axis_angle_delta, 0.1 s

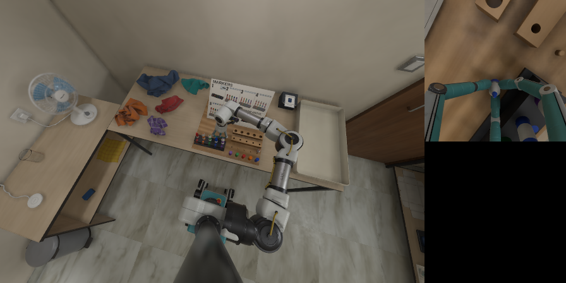R 531 82 26, 1 0 -100, -99 -10 0, 13, tips 0 -13 199, 10 6 199, -11 7 199. Base. Camera 116 13 998, 34 11 -93, 29 -96 0

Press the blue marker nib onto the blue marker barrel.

position: 0.0 0.0 0.8; gripper: 0.0; thumb: 0.0 0.7 -0.2; index: -0.8 -0.6 -0.3; middle: 0.7 -0.5 -0.3
base: 0.0 0.0 0.0
